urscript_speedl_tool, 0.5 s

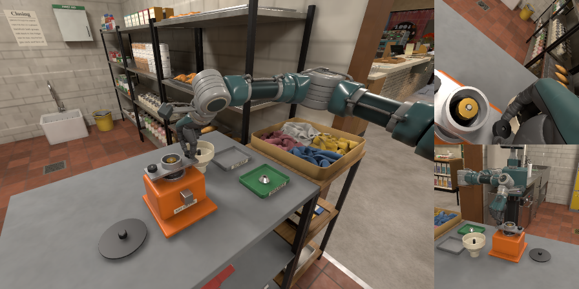R -87 296 498, 0 100 0, -60 0 80, 10, tips 15 29 124, 16 64 125, 7 45 63, -10 42 56, -22 42 51. Base. Camera 467, 0 48 88, 100 1 0

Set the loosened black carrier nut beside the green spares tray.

speedl(in_tool([-0.001, -0.001, -0.015, -0.01, 0.01, -0.82]), a=5)
rq_move(255)
set_thumb([0.000, 0.000, 0.000])
set_index([0.000, 0.000, 0.000])
set_middle([0.000, 0.000, 0.000])
set_ring([0.000, 0.000, 0.000])
set_little([0.000, 0.000, 0.000])
set_base([0.000, 0.000, 0.000])
